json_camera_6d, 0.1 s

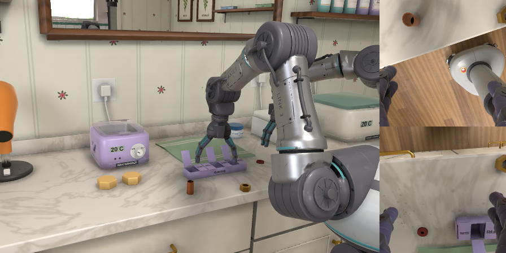R 246 40 1007, -3 96 27, -88 10 -46, 79, tips 0 -46 96, 8 45 97, -8 45 97. L 64 78 870, -7 94 34, 100 5 7, 79, tips 0 46 96, 8 -45 97, -8 -45 97. Camera 1224, 3 -96 -27
{"right": {"position": [0.246, 0.040, 1.007], "rotation": [0.466, 0.250, -0.849, -0.884, 0.102, -0.456], "gripper": 0.079, "thumb": [0.000, -0.046, 0.096], "index": [0.008, 0.045, 0.097], "middle": [-0.008, 0.045, 0.097]}, "left": {"position": [0.064, 0.078, 0.870], "rotation": [-0.048, -0.348, 0.936, 0.996, 0.049, 0.070], "gripper": 0.079, "thumb": [0.000, 0.046, 0.096], "index": [0.008, -0.045, 0.097], "middle": [-0.008, -0.045, 0.097]}}

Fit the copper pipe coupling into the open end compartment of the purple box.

{"right": {"position": [0.227, 0.047, 0.993], "rotation": [0.474, 0.249, -0.845, -0.880, 0.104, -0.463], "gripper": 0.062, "thumb": [0.000, -0.036, 0.096], "index": [0.008, 0.035, 0.097], "middle": [-0.008, 0.035, 0.097]}, "left": {"position": [0.059, 0.076, 0.872], "rotation": [0.320, -0.356, 0.878, 0.941, 0.227, -0.251], "gripper": 0.061, "thumb": [0.000, 0.035, 0.096], "index": [0.008, -0.035, 0.097], "middle": [-0.008, -0.035, 0.097]}}
